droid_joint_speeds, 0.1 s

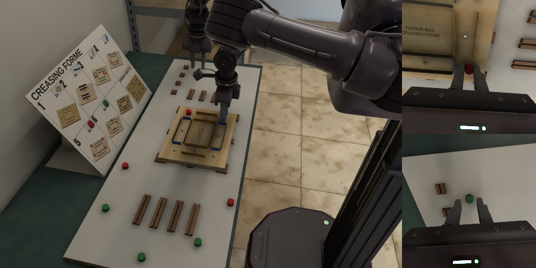R joints 90 46 -113 67 -69 9 23, 561 -371 52, 0 0 -100, -100 0 0, 30. L joints 99 -10 -121 85 -58 12 6, 408 -93 51, 0 0 -100, 0 -100 0, 17. Torso joints 780. Base. Camera 295 738 733, 16 -72 -68, -98 -22 0

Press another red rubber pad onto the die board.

[0.00, 0.00, 0.00, 0.00, 0.00, 0.00, 0.00, 0.73, 0.00, 0.00, 0.00, 0.00, 0.00, 0.00, 0.00, 1.00, 0.000, 0.000, 0.000, 0.00]
